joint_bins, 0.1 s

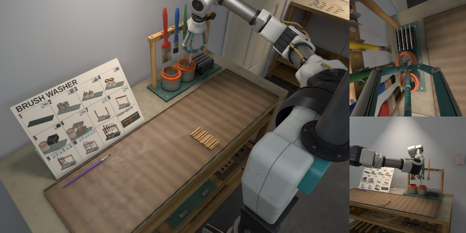R joints 69 54 -47 80 -125 97 53, 665 -429 201, 29 -21 -93, -72 60 -35, 5, tips 0 -8 198, 8 4 198, -8 5 199. Torso joints 384. Base. Camera -30 386 851, 49 -50 -72, -70 -71 2

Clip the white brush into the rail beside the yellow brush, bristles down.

131 129 128 128 132 130 114 0 128 128 128 128 128 128 128 128 128 128 128 128 128
